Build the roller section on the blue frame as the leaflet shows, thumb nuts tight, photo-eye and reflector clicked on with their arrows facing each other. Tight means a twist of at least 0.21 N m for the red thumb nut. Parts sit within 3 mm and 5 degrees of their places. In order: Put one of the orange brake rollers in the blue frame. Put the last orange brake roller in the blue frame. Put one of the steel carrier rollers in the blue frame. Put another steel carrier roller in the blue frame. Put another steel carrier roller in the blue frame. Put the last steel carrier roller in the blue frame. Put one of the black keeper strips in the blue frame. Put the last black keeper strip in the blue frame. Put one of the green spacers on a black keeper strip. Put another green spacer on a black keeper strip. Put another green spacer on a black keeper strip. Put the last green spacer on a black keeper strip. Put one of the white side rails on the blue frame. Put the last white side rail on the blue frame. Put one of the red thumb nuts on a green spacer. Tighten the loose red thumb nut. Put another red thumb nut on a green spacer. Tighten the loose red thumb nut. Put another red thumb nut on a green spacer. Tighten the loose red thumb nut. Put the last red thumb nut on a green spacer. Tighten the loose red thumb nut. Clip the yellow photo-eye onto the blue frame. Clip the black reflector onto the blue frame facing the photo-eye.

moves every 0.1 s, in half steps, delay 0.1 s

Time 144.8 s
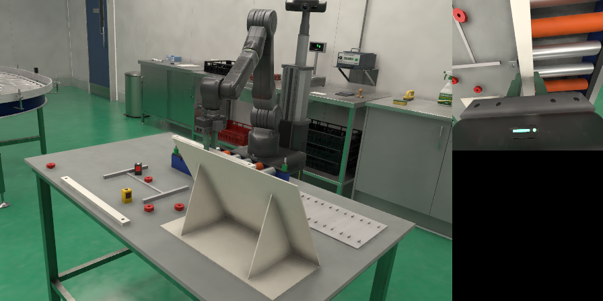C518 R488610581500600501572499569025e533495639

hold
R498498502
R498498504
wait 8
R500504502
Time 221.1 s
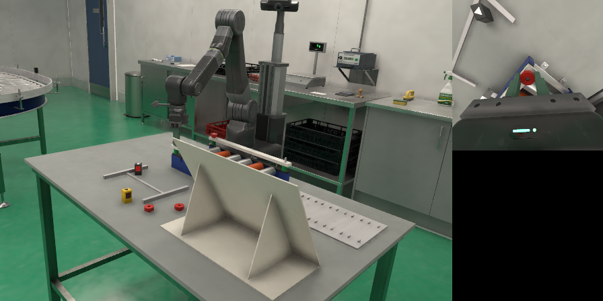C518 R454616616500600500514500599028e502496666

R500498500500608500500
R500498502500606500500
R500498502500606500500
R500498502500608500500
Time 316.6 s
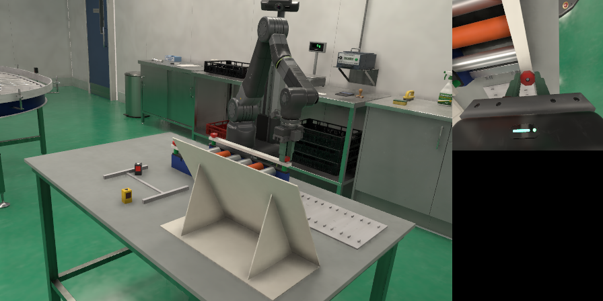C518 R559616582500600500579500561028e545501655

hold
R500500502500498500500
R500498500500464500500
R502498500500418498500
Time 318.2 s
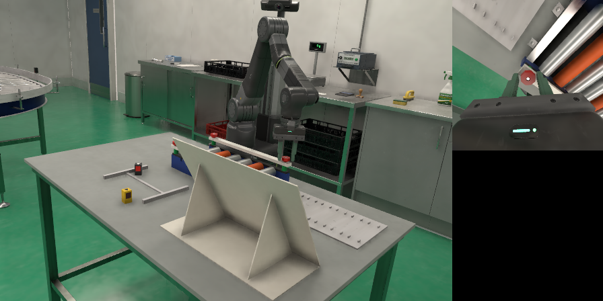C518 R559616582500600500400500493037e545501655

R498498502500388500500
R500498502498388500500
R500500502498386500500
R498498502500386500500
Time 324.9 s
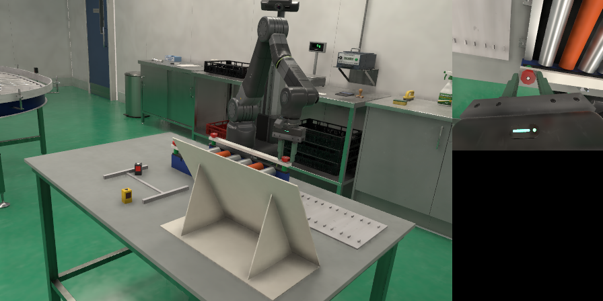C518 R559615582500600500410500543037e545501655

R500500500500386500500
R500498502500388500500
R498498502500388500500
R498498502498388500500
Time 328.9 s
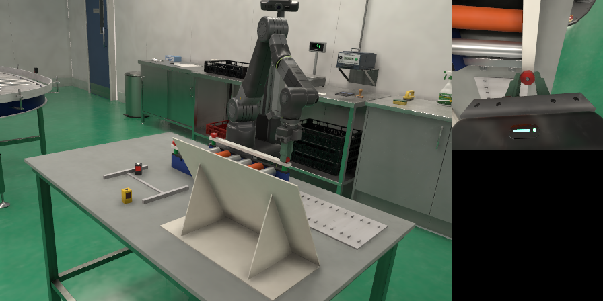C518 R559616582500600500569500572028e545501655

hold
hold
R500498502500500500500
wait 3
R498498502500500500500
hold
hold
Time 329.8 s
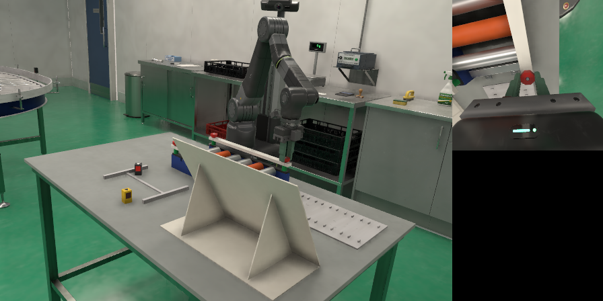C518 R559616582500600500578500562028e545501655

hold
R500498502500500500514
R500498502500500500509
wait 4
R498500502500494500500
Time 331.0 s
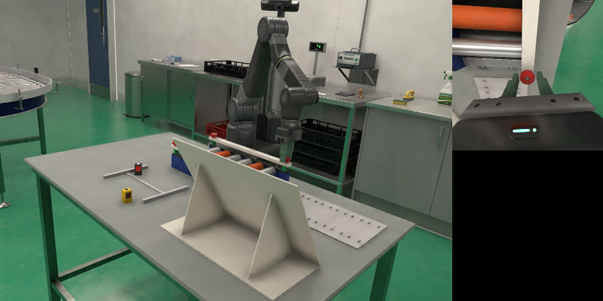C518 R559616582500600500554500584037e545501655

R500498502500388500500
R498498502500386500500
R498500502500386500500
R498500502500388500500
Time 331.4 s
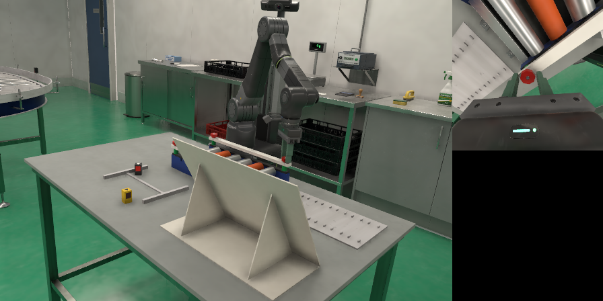C518 R559615582500600500471500596037e545501655

R500498500500388500500
R500498500500388500500
R498500502500386500500
R498500502500386500500
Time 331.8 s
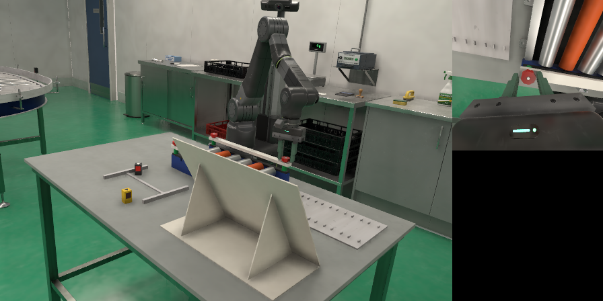C518 R560615582500600500409500541037e545501655

R498498502500388500500
R500498502498388500500
R500498502498388500500
R498498502500388500500
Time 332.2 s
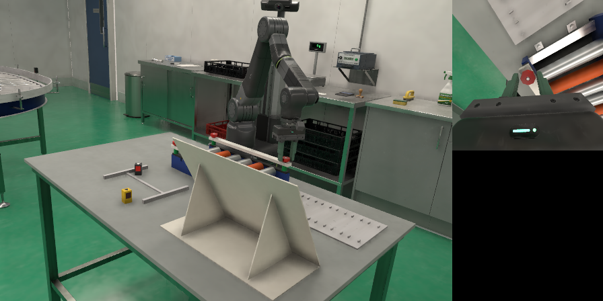C518 R560616582500600500409500458037e545501655

R498498500500386502500
R498500500500386500500
R500500502500388500500
R498498502498388500500
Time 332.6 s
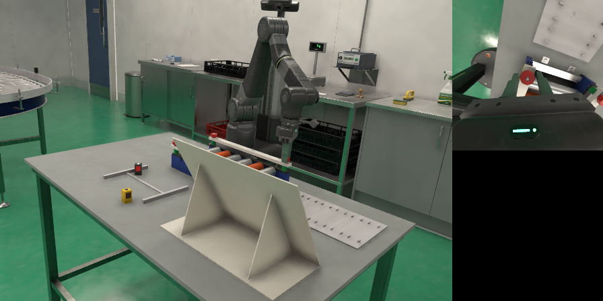C518 R559616582500600500472500404037e545501655

R500498502498386500500
R498498502500392500485
R498500502500430500500
R498500502500474500500
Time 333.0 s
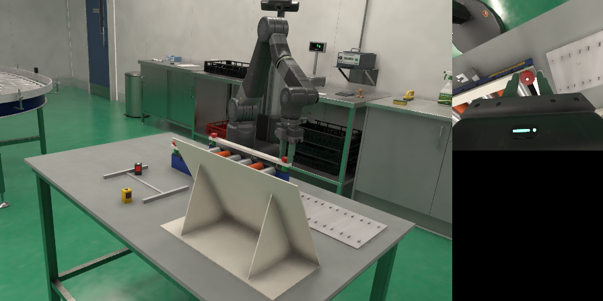C518 R559615582500600500553500415037e545501655

R500498502
hold
hold
R500498500500506500500
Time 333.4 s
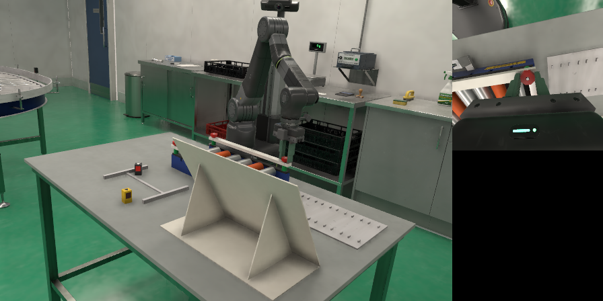C518 R559616582500600500563500422028e545501655

R500498500500544500500
R500498500500590500500
R500498500500612500500
R500498500500616500500
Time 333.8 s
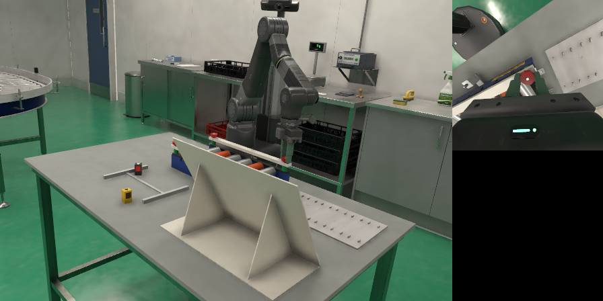C518 R559616582500600500523500403028e545501655

R500498500500616500500
R500498502500618500500
R500498502500618500500
R500498502500616500500
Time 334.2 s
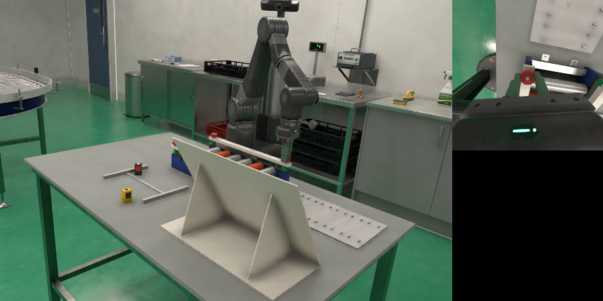C518 R559616582500600500440500420028e545501655

R500498502500616500500
R500498502500616500500
R500498502500616500500
R500498502500616500500
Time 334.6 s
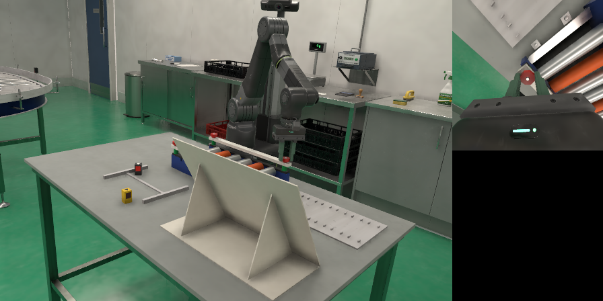C518 R559616582500600500400500495028e545501655

R500496502500616500500
R500496502500614500500
R502496502500614500500
R502496502500616500500
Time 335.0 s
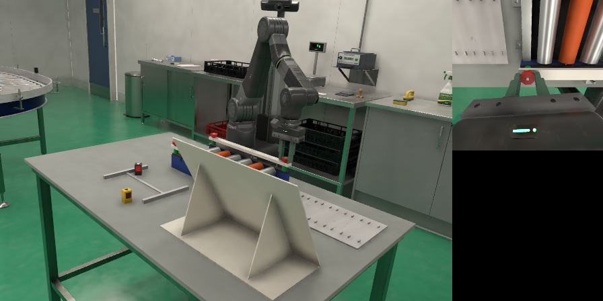C518 R559616582500600500432500573028e545501655

R502496502500618500500
R502496502498612500500
R500496500498574500500
R498496500500530498500
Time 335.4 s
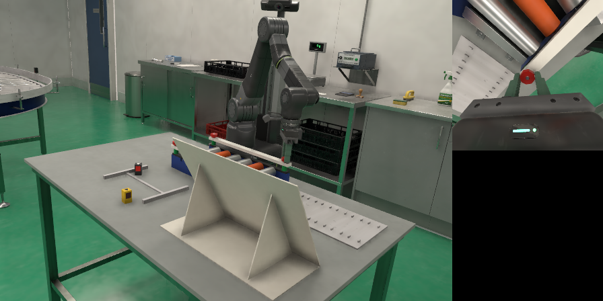C518 R560616582500600500505500600030e545501655

hold
hold
R498498502500504500514
R498498502500504500511
hold
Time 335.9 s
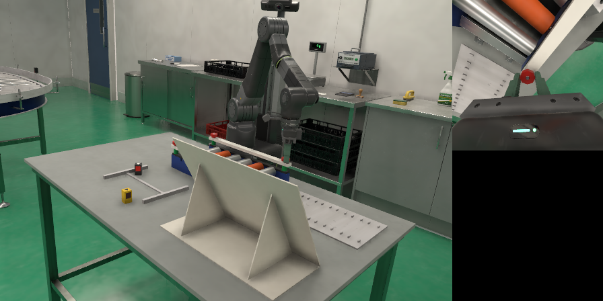C518 R560616582501600500511500599030e545501655

hold
R500490500500500500500
R500472500500498500500
R492460498498494500500
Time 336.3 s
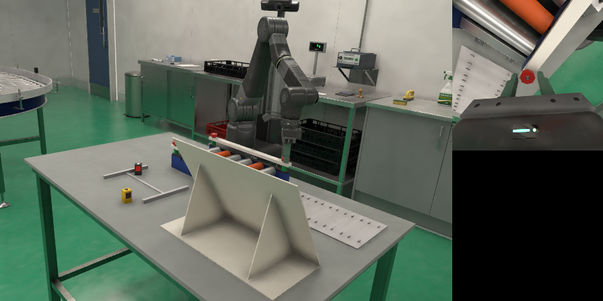C518 R559615582501600500512500599041e545501655

R476460495498486500500
R457470488500478498500
R441488481498472498500
R429500475498466500500
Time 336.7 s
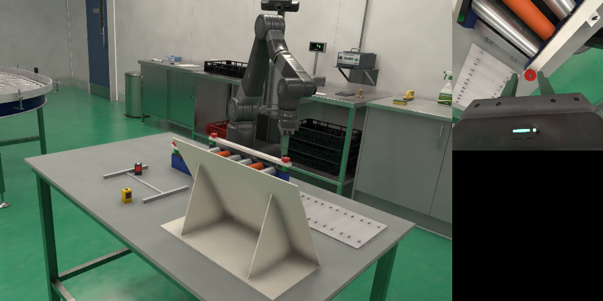C518 R555607580501600499502501600041e542498658

R423506476498462500500
R423506476496462498500
R423506476496464498500
R425504474496464500500
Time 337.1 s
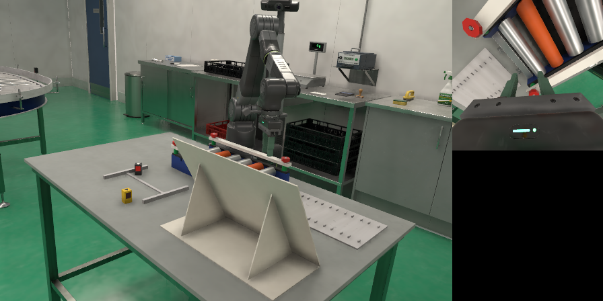C518 R539608575503600498475503597041e535499654

R425506474496462500500
R425506476496462500500
R423506476496462502500
R423506476496462502500
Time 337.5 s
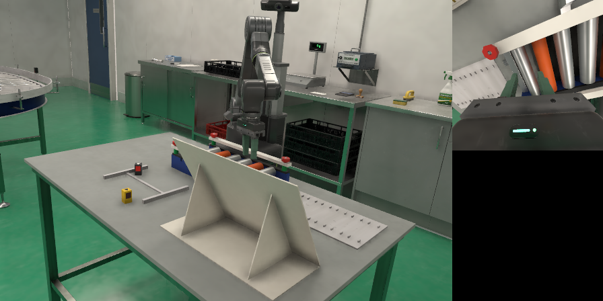C518 R522609568504600496449506586041e529502649

R425504476496464500500
R425504476496464500500
R425506476496462502500
R425506476494462502500
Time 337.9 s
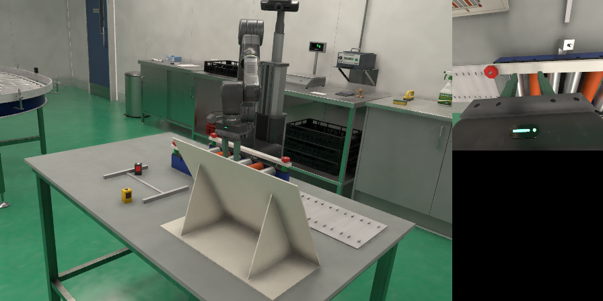C518 R505611562505600495427507568041e522505643

R425504477494464500500
R425504477496464500500
R425506476494462502500
R425506476494462502500
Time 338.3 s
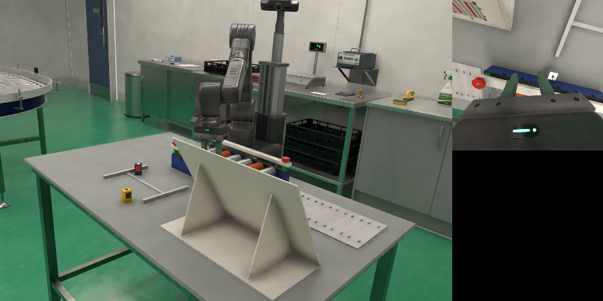C518 R489612556507600493411509544041e514510637

R425504476494464502500
R425504476494464502500
R425506477494462502500
R425504477494462502500
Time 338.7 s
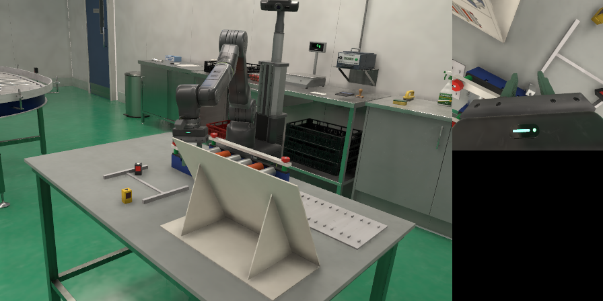C518 R472614550508599491402509517041e505516631

R425504476494464504500
R425504476494464504500
R425506476494464502500
R423506476494464502500
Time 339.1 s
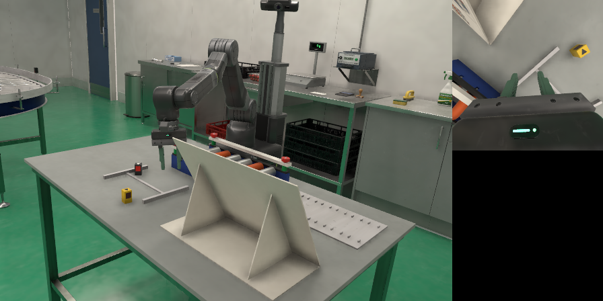C518 R456615544508599490401507488041e496525626

R425506476494462502500
R425504476492462504500
R425504476492464504500
R429508477494466504500
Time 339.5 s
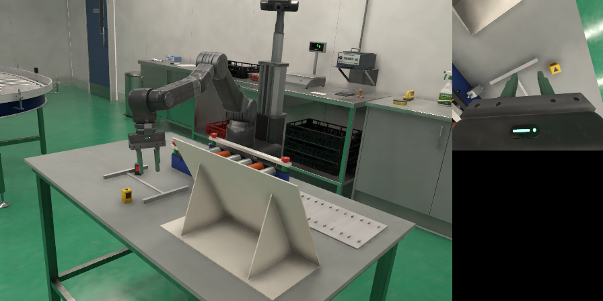C518 R439617538510599488408504460041e485538620

R435518481494470502500
R451524484494476502500
R472530493496486502500
R490528498498494502500
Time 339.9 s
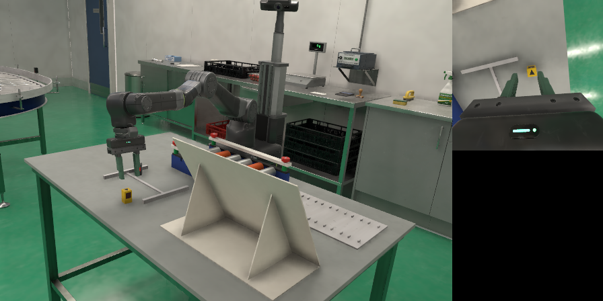C518 R425621534511598487420501440041e476556615

R498518500
R500508502
R500502502
hold
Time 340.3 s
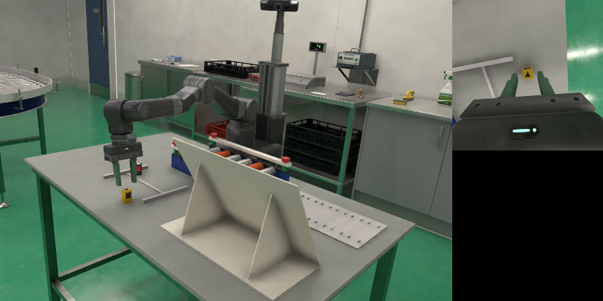C518 R423626533511598486422500438041e475559614

hold
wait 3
R502496504
hold
R502498504
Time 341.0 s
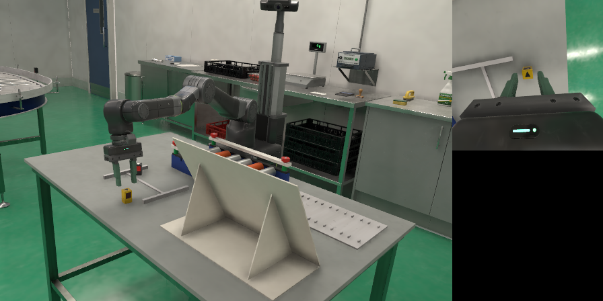C518 R423626533511598486421500438041e475559614

hold
hold
R500512504500498500500
R500528504
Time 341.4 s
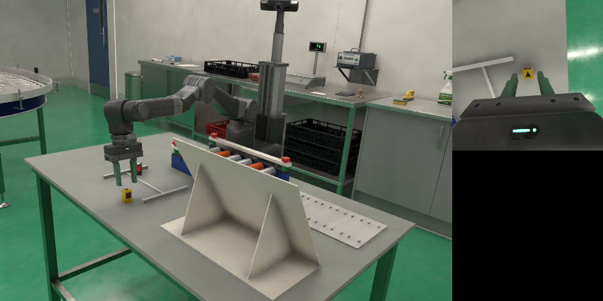C518 R424626533511598486421500438041e475558614

R502542504500498500500
R502544502
R500536502
R500522502
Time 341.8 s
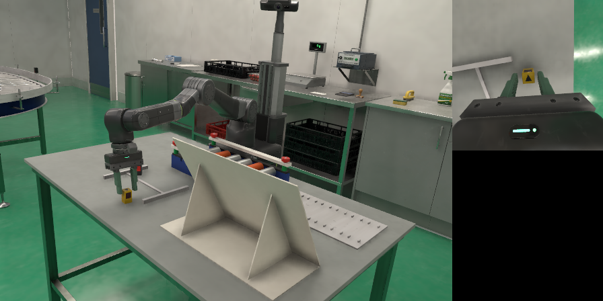C518 R424634533511598487422500437041e475561613

R500510504
hold
hold
R500498502500500500469
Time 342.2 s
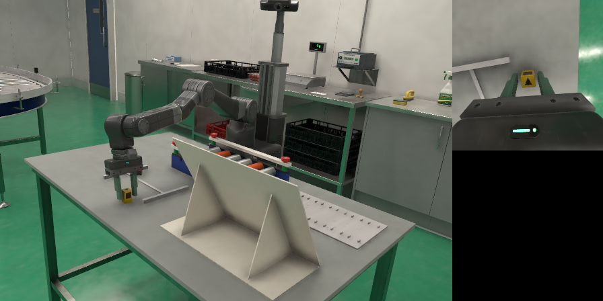C518 R424637533511598486422500437041e475562613

hold
hold
hold
hold
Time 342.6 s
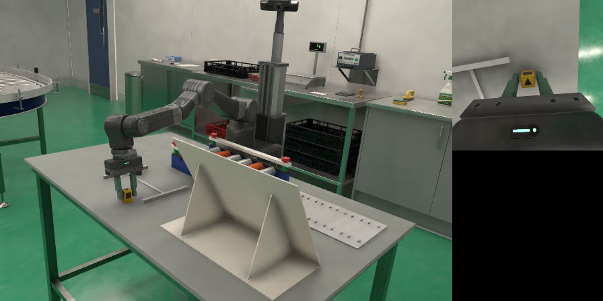C518 R424637533511598487422500437026e475562613

hold
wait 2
R502478504
R506454508500502500500
R519430519500508500500
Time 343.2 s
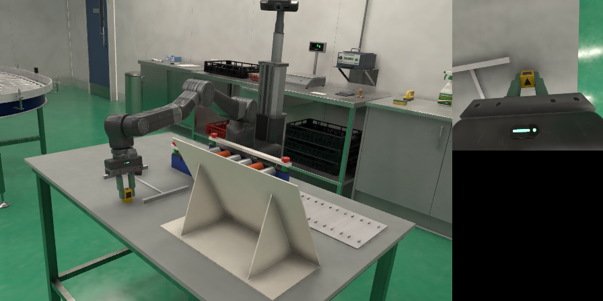C518 R424636533511598487422500437025e475561613

R536418534502514500500
R556424549502522500500
R573442561504526500500
R579460566504530500500
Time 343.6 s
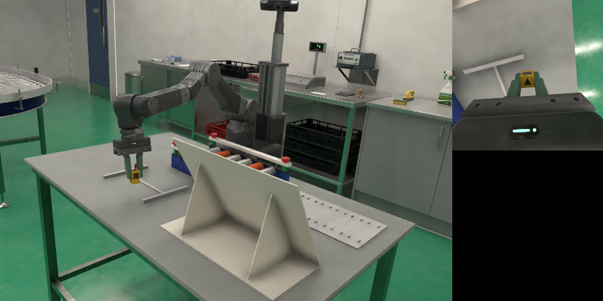C518 R431621540509599486416500446025e481541620

R581472570504532500500
R583482572504532500500
R585484572502532500500
R585486572502532500500
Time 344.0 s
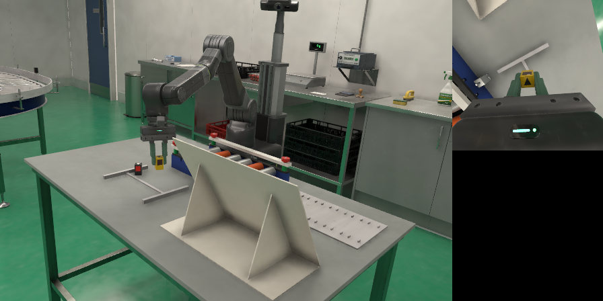C518 R449614554506599486406501467025e494519633

R583484572502532500500
R583484572502532500500
R583484572502532500500
R585486572502532500500
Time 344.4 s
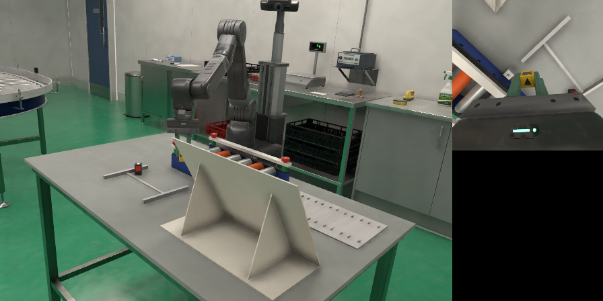C518 R467611570502599486400501491025e506505647

R585486572502532500500
R583486572500532500500
R583484572500534500500
R585484572500534500500
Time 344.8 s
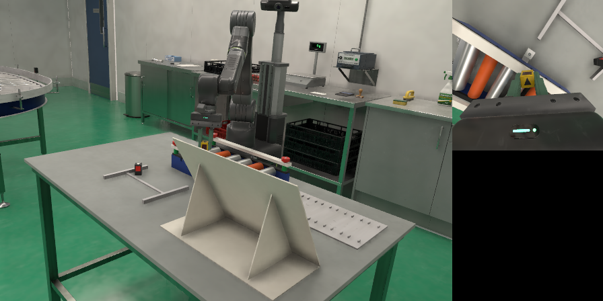C518 R486608585498599487401500516025e516495662

R585486572500532500500
R583486570500532500500
R583486570500532500500
R583486570498532500500
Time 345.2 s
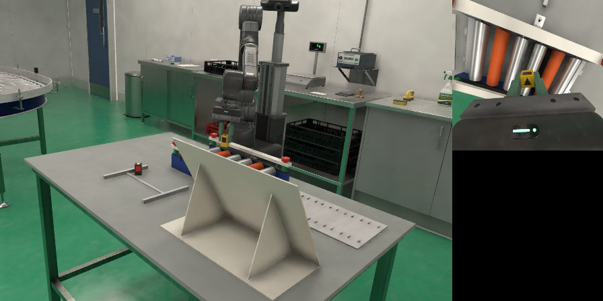C518 R505605601494599487408499540025e524490679

R583488572498534500500
R583494570498534500500
R579506566498530500500
R563528553498524498500
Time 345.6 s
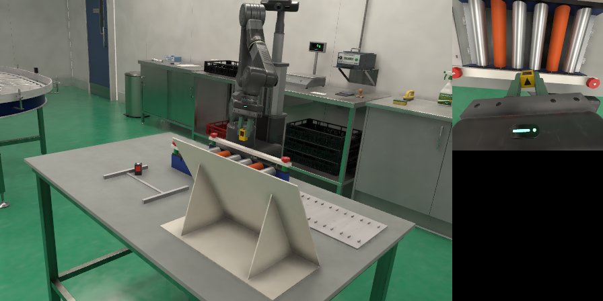C518 R523603616489599487421499562025e526487695

R542546536498518498500
R523548517
R508538506
R500522500
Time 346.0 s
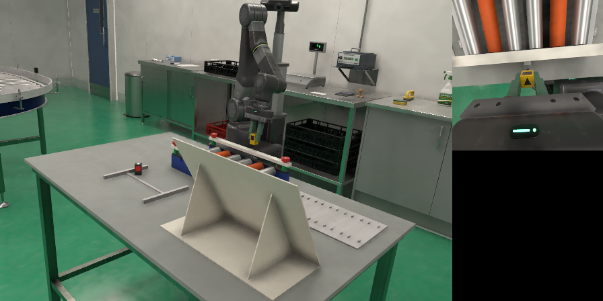C518 R533611625487598487430500572025e528487695

hold
hold
hold
hold
hold
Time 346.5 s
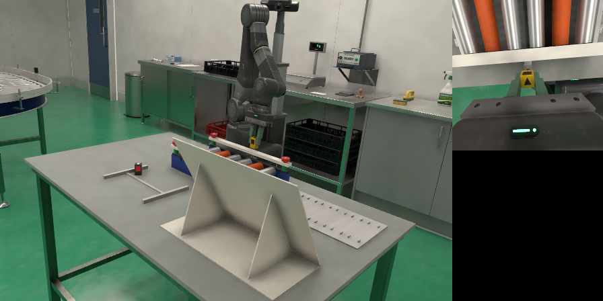C518 R533614625488598487430500572025e529488692

R498500498
hold
hold
R498500500
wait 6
R498514502
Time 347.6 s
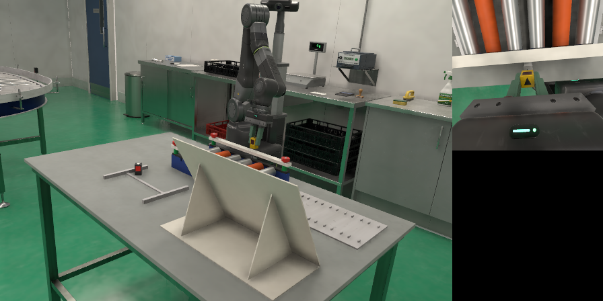C518 R533614624488598487430500572025e529488692

R496526502502502498500
R496530500
R498526500
R500520500
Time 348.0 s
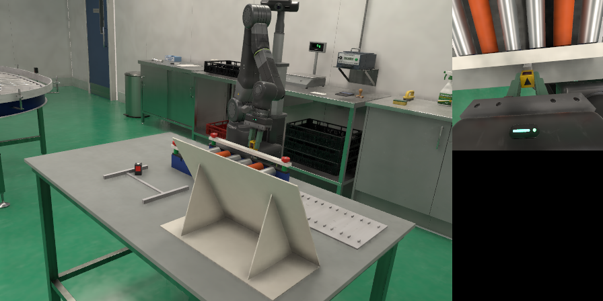C518 R533619624488599489431500572025e531488687

R500516500
R498516502
R498516502
R498516502
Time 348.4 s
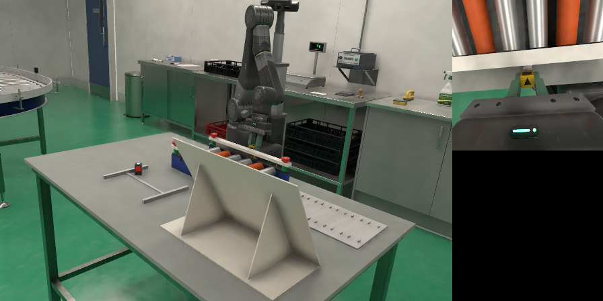C518 R533623624488599489431500572025e533489682

R500512500
hold
hold
R498502500
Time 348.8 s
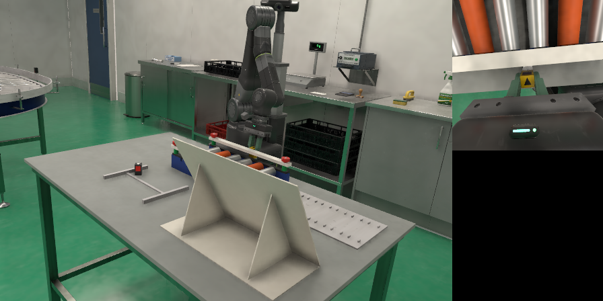C518 R533625624488599488431500572025e534490680

R498500502
hold
hold
hold
R498504500
hold
hold
R498500500500500500500
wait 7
R498500500500500500514
R498500500500500500513
hold
hold
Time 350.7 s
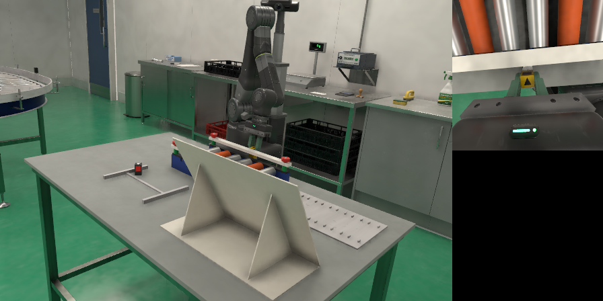C518 R533625624488599488431500572025e534490681

hold
hold
R500494502
R500476502
R498456500
